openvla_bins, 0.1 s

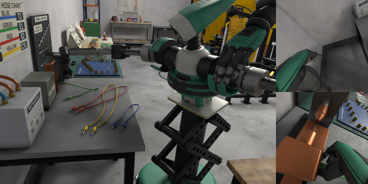R -499 -63 1320, -24 96 16, -5 -17 98, 10, tips 15 29 124, 15 65 125, 7 44 74, -10 40 66, -21 39 59. L 260 -49 579, -5 93 38, 81 -18 56, 96, tips 15 12 123, 21 -106 124, 4 -106 125, -13 -107 122, -28 -104 102. Base. Camera 520, 5 -93 -38

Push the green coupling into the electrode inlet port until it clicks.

129 128 128 128 127 131 26 128 128 128 128 128 128 128 128 128 128 128 128 128 128 128 128 128 128 128 128 128 255 128 128 128 128 128 128 128 128 128 128 128 128 128 128 128 128 128 128
